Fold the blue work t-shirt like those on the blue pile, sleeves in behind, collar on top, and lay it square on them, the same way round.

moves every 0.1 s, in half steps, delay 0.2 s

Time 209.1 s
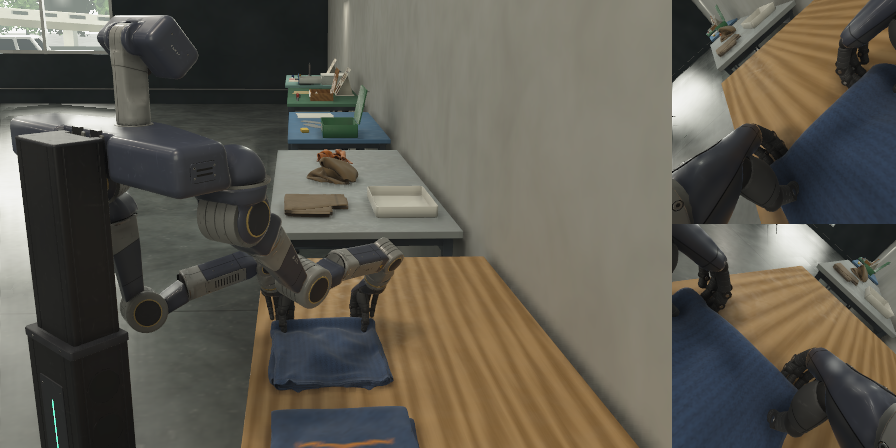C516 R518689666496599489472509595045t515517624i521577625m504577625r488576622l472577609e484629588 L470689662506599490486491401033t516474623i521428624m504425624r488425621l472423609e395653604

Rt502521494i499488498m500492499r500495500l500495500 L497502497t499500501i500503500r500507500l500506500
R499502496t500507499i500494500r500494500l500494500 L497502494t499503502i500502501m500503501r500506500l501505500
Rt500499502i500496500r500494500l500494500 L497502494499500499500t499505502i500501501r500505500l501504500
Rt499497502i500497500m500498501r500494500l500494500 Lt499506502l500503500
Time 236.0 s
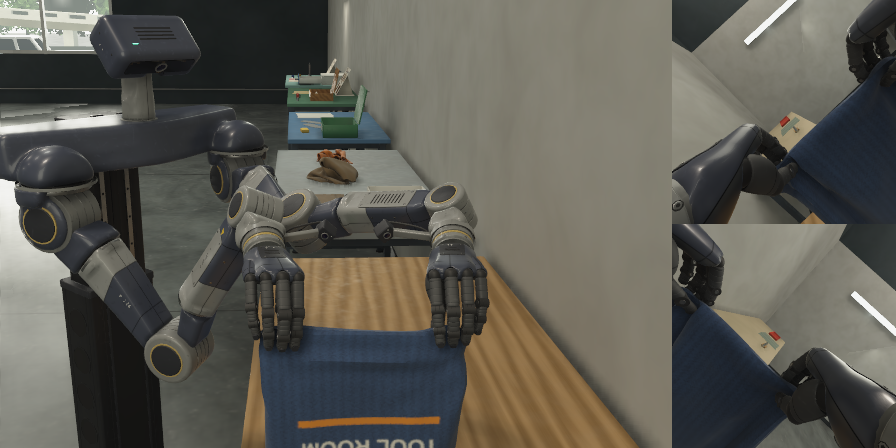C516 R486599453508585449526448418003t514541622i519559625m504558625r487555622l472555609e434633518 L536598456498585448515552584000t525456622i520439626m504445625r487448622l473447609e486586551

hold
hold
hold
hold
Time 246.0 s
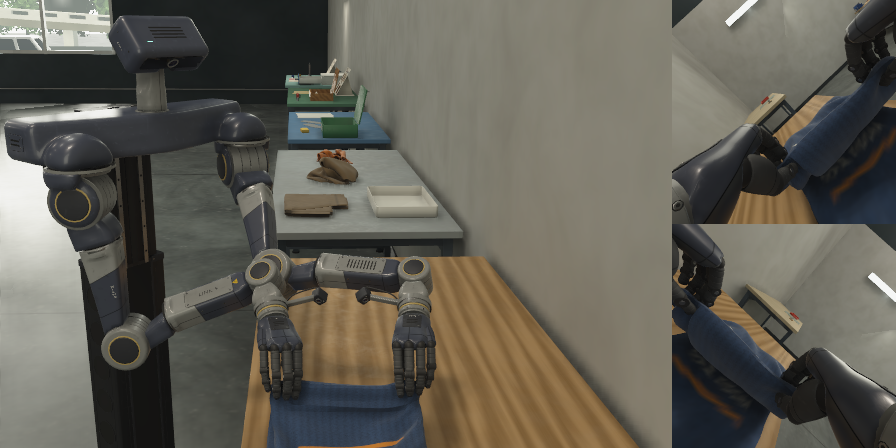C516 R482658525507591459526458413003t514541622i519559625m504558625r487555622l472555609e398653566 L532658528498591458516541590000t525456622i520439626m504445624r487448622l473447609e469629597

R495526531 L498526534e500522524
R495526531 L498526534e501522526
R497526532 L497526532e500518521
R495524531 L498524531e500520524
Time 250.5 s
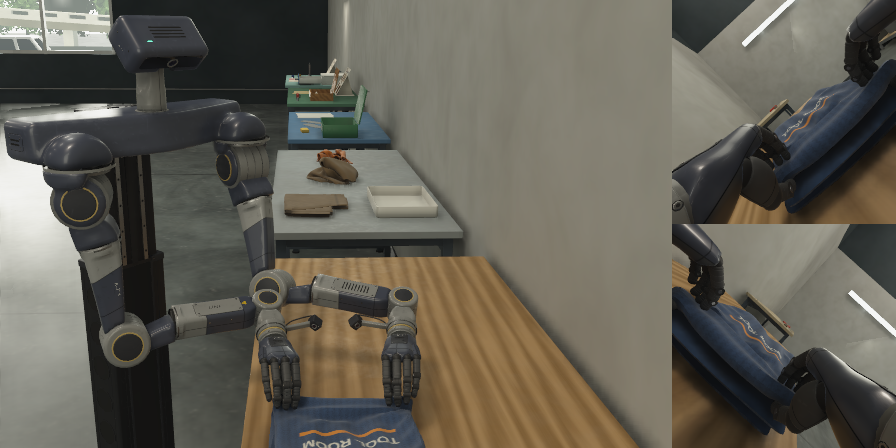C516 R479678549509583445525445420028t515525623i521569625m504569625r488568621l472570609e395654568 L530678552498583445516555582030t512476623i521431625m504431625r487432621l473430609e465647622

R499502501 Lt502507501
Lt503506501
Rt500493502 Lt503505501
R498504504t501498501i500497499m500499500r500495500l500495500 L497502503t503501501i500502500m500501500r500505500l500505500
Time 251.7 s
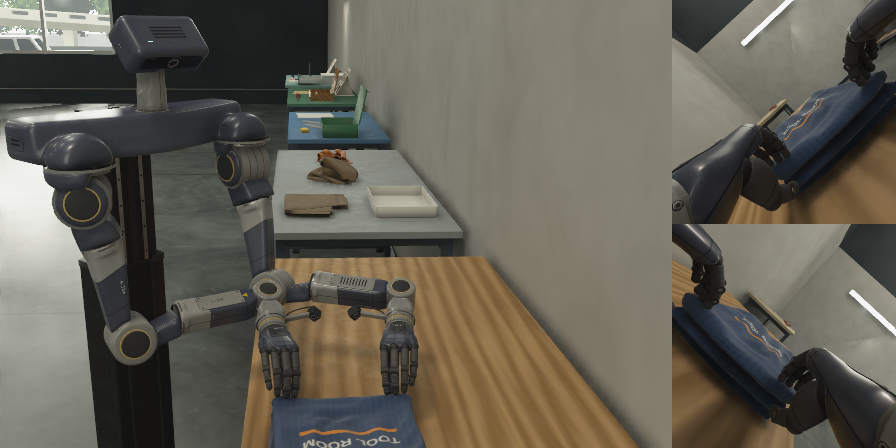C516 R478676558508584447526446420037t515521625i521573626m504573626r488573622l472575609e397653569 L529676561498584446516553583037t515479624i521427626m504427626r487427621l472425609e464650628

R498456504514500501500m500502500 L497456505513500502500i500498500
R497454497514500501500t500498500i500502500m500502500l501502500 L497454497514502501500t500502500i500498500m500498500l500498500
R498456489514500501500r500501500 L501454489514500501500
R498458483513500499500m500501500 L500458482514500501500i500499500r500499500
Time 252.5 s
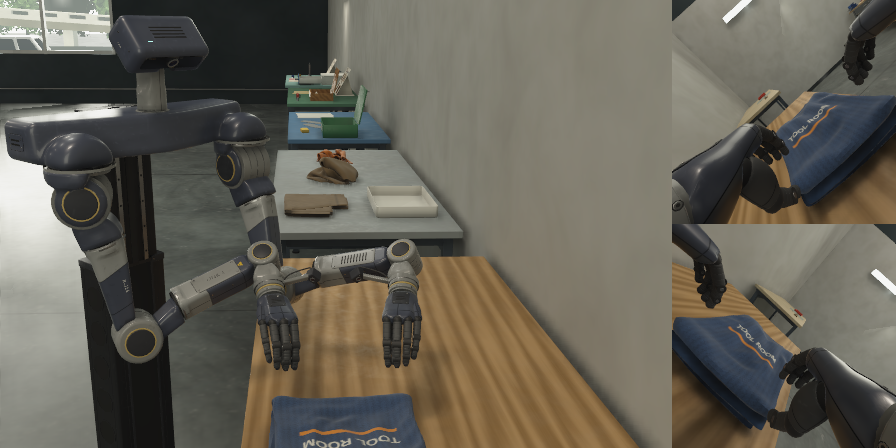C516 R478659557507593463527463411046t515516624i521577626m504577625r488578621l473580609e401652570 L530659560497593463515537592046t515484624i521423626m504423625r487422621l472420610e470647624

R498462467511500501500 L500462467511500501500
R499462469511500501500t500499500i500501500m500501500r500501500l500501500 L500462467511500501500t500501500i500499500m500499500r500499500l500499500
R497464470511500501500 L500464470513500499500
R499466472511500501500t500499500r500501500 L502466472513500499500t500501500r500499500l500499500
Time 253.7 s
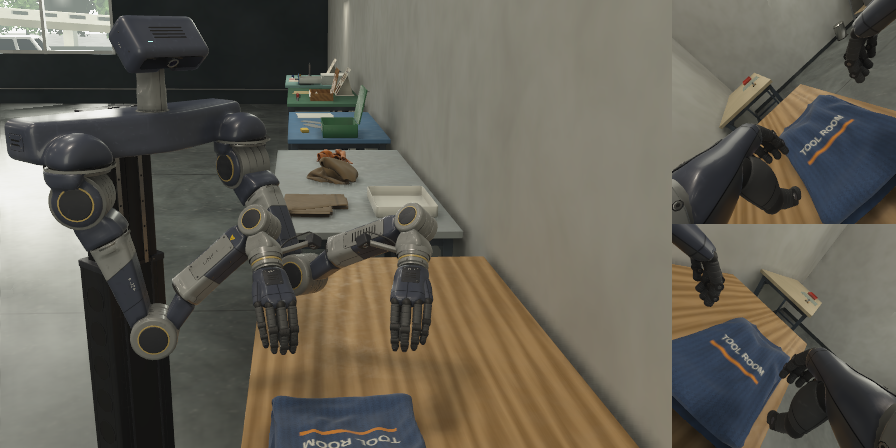C516 R478642542506599484527483405049t515515624i521579626m504579625r487579621l473581609e411649568 L531642545496598483515517597049t515485624i521421626m504421625r487421621l472418610e482634610

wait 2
R497500500
L497500500
hold
L497498500
hold
R499498499t500499500i500501500m500501500r500501500l500501500 Lt500501500i500499500m500499500
R499494493 L499494493
R498490483t500499500i500501500l500501500 L498490483t500501500i500499500r500499500l500499500
R499486469 L499484469
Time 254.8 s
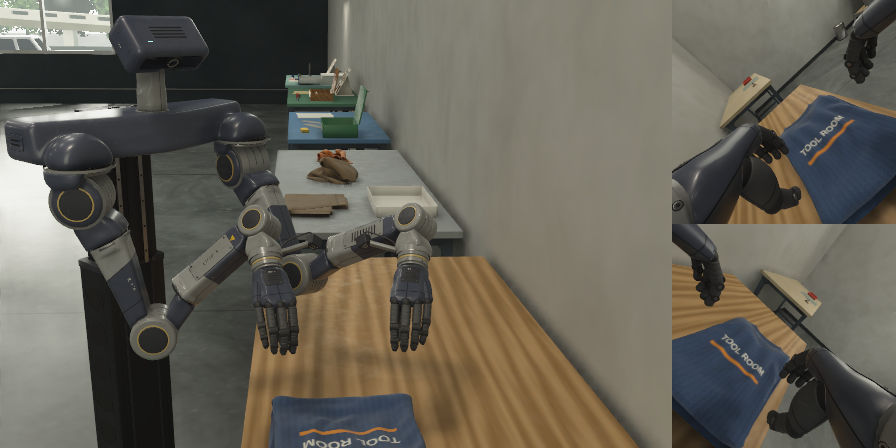C516 R478642542506598484526483405049t515515624i521579626m504579625r487580621l473582609e411649568 L531642545496598483515517597049t515485624i521421626m504421625r487421621l472418610e482634610

R499480457t500499500i500502500m500501500r500501500l500501500 L499480457t500501500i500498500m500499500r500498500l500498500
R500474449499500501500 L500474449
R502472445497500500500t500498500m500502500r500502500l500502500 L502472445499500499500t500502500m500498500r500498500
R503470441 L502470442
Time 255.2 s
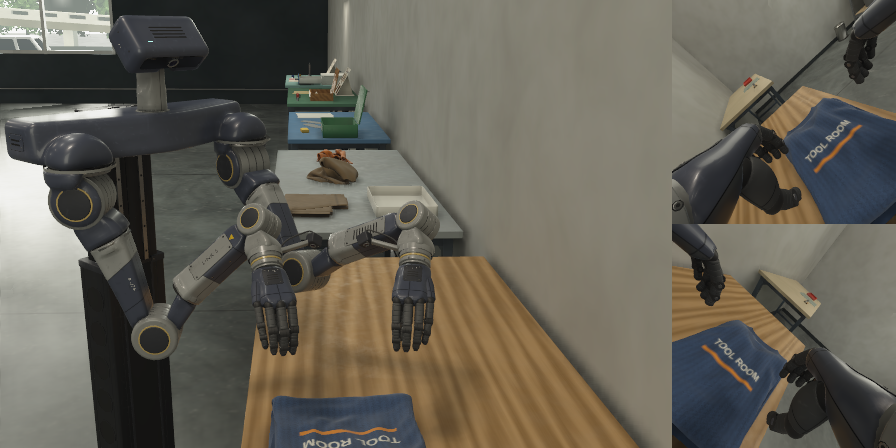C516 R479639536506599484526483405051t515514624i521580626m504580625r487580621l473583609e413648567 L531639539496598483515517597051t515486624i521420625m504420625r487419621l472417610e484630607

R502470439t500498500i500501500m500502500r500502500l500502500 L502468439497500500500t500502500i500499500m500498500r500498500l501499500
R501470438497500500500l500501500 L501468438
R501468438t500498500i500502500r500502500l500501500 L501468438497500500500t500502500i500498500l500498500
R500468441m500501500r500501500 L500468441m500499500
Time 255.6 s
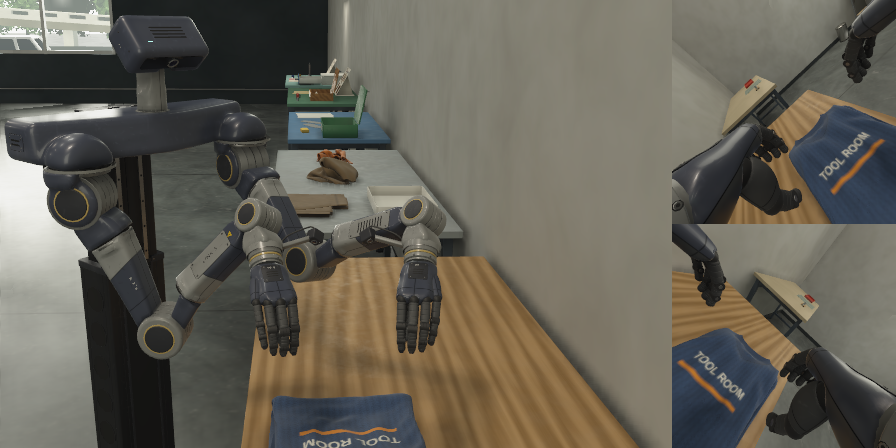C516 R479633523506598483526482405055t515512624i521581626m504582625r487582621l472585609e418646563 L532633526496598482515518597055t515488624i521419625m504418625r487417621l472416610e487621601

R502470442497500500500i500502500m500501500r500501500l500501500 L500470443i500498500m500499500r500499500
R500474446t500499500m500501500 L501472448496500498500m500499500
R501476450m500501500r500501500 L501474450t500501500m500499500l500499500
R501480462499500499500 L501478462
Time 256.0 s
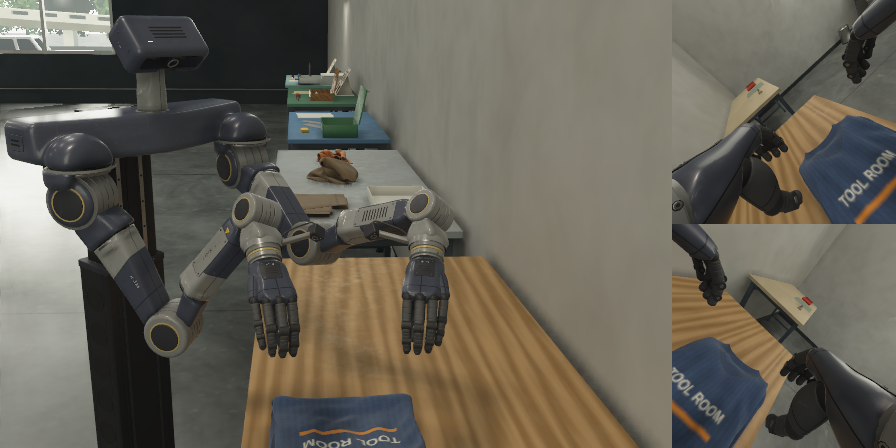C516 R480626509506598482527481406058t515510624i521583626m504583625r487584621l472586609e423642558 L533626512495598482515519597058t515490624i521417625m504417625r487416621l472414610e490609595

R499484474 L499484474
R499490487 L498492489
hold
R499498501
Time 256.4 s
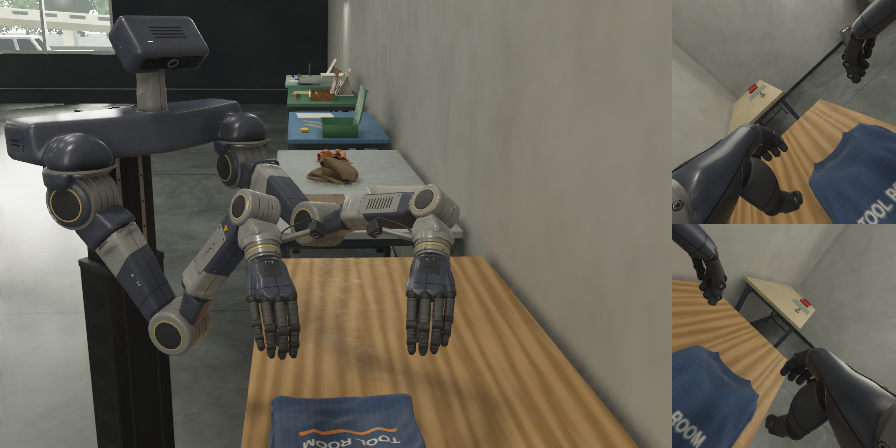C516 R481622500506598481527480406059t515510624i521584626m504584625r487585621l472587609e427639554 L534622503496598481515520597059t515490624i521416625m504416625r487416621l472413610e492598592

hold
L497498503
hold
hold
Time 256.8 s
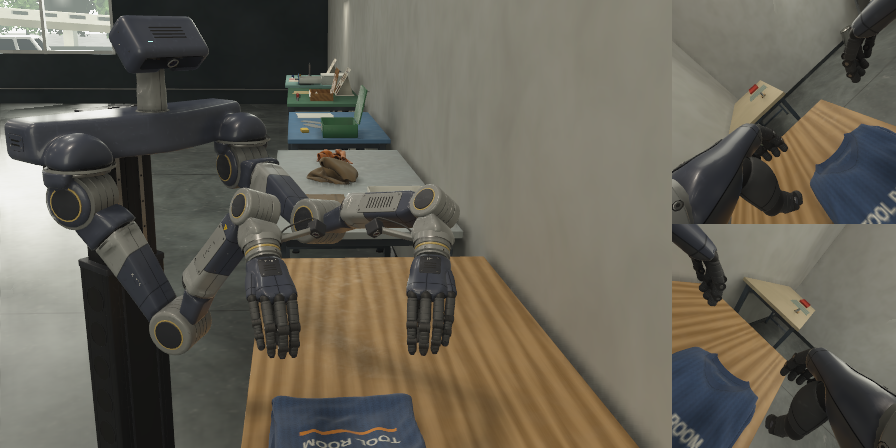C516 R481622499506598481527480406059t515510624i521584626m504584625r487585621l472587609e427638554 L534622503496598480515520597059t515490624i521416625m504416625r487416621l472413610e492597591

L497498505
hold
hold
L497498503
hold
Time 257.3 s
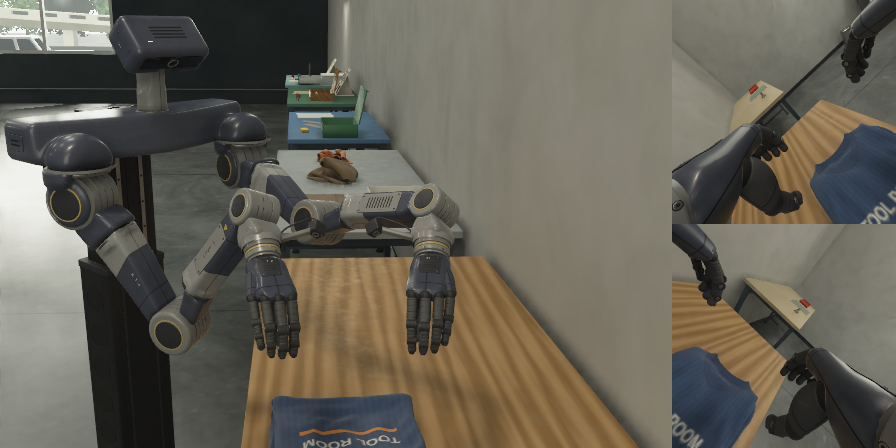C516 R481622499506598481527480406059t515510624i521584626m504584625r487585621l472587609e427638554 L533622503496598480515520597059t515490624i521416625m504416625r487416621l472413610e492598591

R497498505t500498500i500502500m500502500r500501500l500502500 L497498505500498500500t500502500i500498500m500498500r500498500l500499500
R495498512 L496498517
R494498524497498500500t500496500i500504500m500504500r500504500l501501500 L494498529499498499500t500504500i500496500m500496500r501496500l501498499
R494496535497494500500l500502499 L495496545497496500500l501498499
R492496545497494500500t500494500i500505500m500505500r500506500l500505498 L494496556497494500500t500506500i500495500m500495500r500494500l500495498
R489496550497494500500m500504500 L494496565497494500500m500496500l500498499
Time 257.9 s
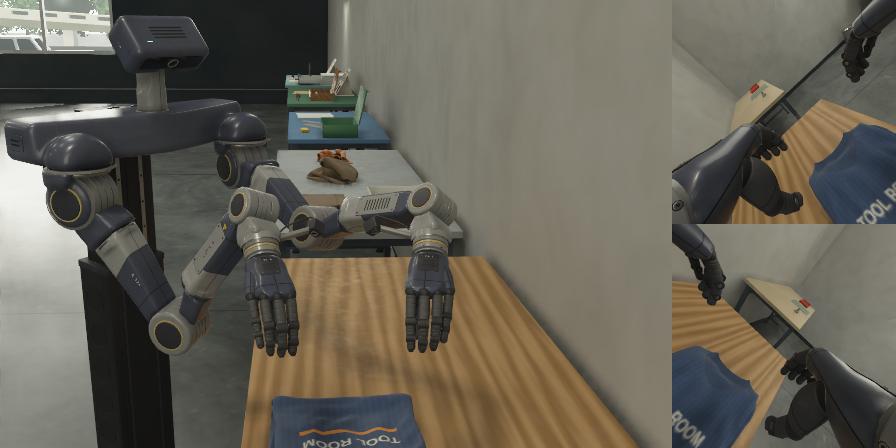C516 R480622502506598480527479406064t515508624i521586626m504586625r487586621l472589609e426639555 L533622506497598480514521597064t515493624i521414626m504414625r487413621l472412609e491603592

R489496553497492500500t500494500i500506500m500506500r500506500l500505498 L492496569499494501500t500506500i500494500m500494500r500494500l500497499e483550518
R487496555497492500500t500495500m500505500l500504499 L492496572499492501500m500495500r500496500l500497499
R486496556499492499500t500494500i500506500m500506500r500506500l500505498 L492496572499492499500t500506500i500494500m500494500r500494500l500495499
R487496557499492499500t500495500i500505500m500505500r500505500e490506525 L493494573499494499500t500505500i500495500m500495500r500495500l500496498
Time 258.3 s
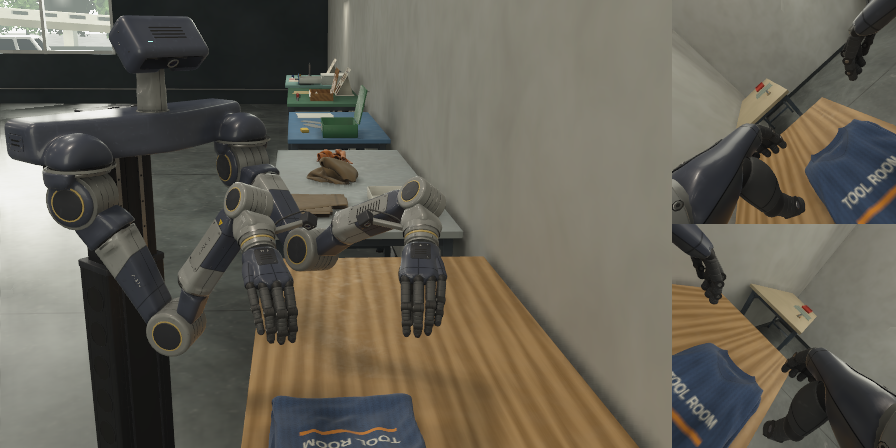C516 R478621512508597478532477408075t515502624i521592626m504592625r487593621l472594607e424642558 L532621519498597477509523597076t515499625i521408626m504408625r487407621l473408608e487616597

R488496556497494500500t500494500i500506500m500506500r500506500l500504498e493504534 L493494573499494501500t500506500i499494500m500494500r500494500l500494497
R488496556499494501500t500495500m500505500r500505500l500504498e494504538 L493496570499492501500t501505500m500495500r500495500
R489496553499492501500t501495499i500504499m500506500r500506500l500505497e494504538 L495496566497492500500t501505499i500496499m500494500r500494500l499494497
R489496548497494500500l500503498e492504536 L495496561497494500500i500497499l499495497
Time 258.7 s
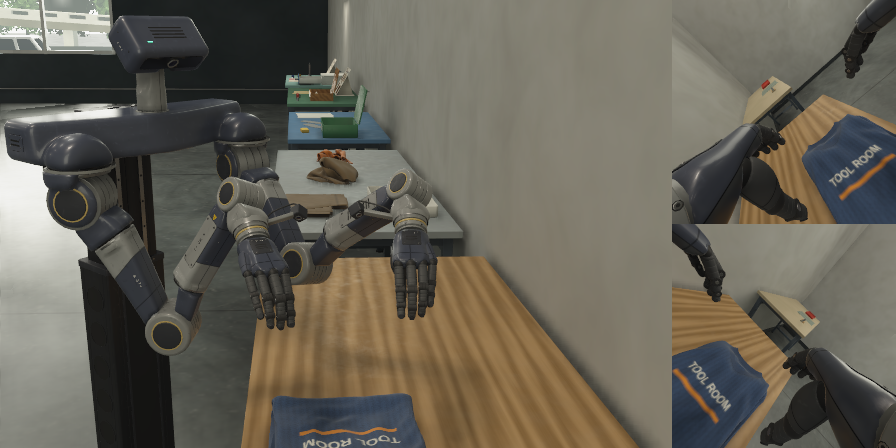C516 R476620524510597477537475411091t515494624i522600626m504599625r487600622l472599605e421644564 L531620534500597475504525597091t514506625i521400626m504401625r487400622l473404607e484625602

R489496539497496500500t500497499i500503499m500504500r500503500l500503498e493502531 L494498551499496501500t500503499i500497499m500496500r500497500l499495497
R491496529499496501500e494500524 L495498539m500498500
R495498518e496500517 L496498525500498500500i500498499
R497500508500498500500e500502508 L497498511
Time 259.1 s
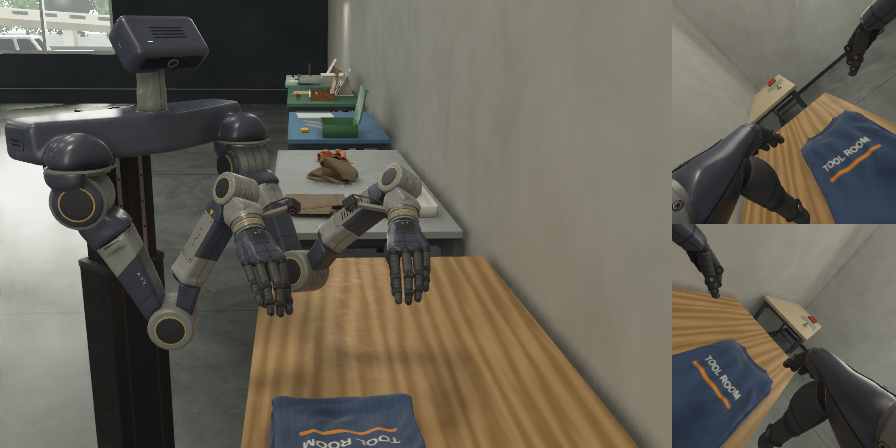C516 R474619534511596475541473413096t515489623i521603625m504605625r487606622l473601604e419644571 L530619547501596473499527596096t515511623i521396625m504395625r487394622l473400605e482631607

hold
hold
hold
hold
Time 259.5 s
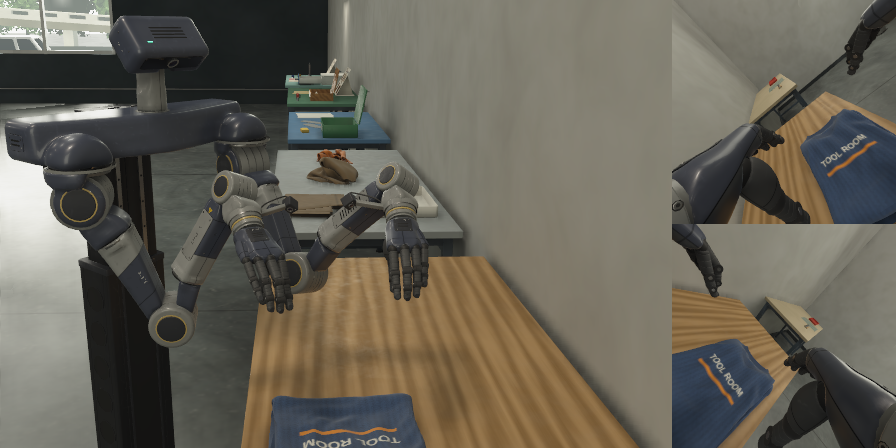C516 R474619537511596475542473414096t515488623i522605624m504607625r487607622l473602604e419645574 L530619551501596473498527596096t515512623i521398625m504394625r487393622l472399604e482632608

hold
hold
hold
hold
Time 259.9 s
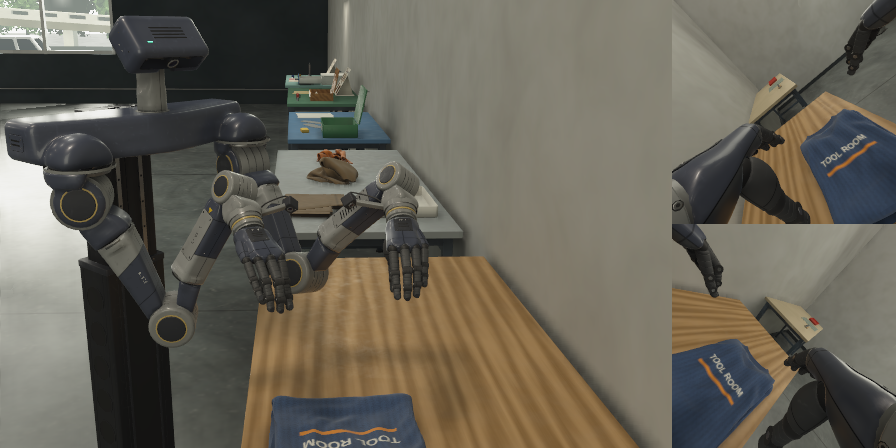C516 R474619537511596475542473414096t515488623i522605624m504607625r487607622l473602604e419645574 L530619551501596473498527596096t515512623i521399626m504394625r487393622l472399604e482631608

hold
hold
hold
hold
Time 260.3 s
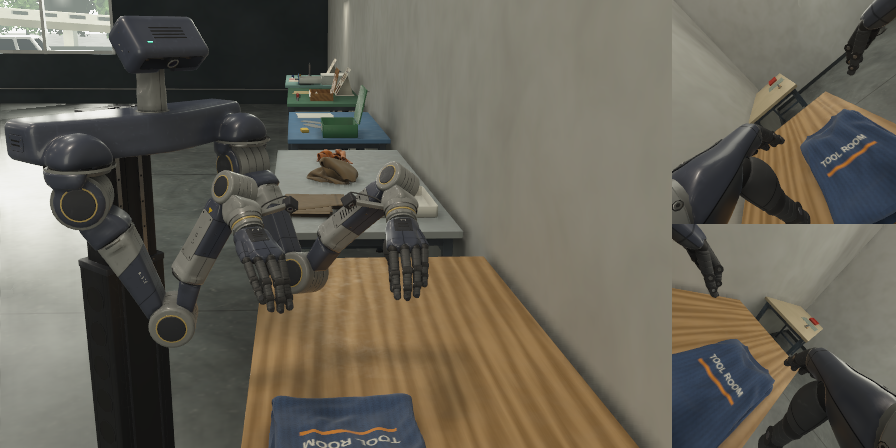C516 R474619537511596475542473414096t515488623i522605624m504607625r487607622l473602603e419645574 L530619550501596473498527596096t515512623i521399626m504394625r487393622l472399604e482631607

done
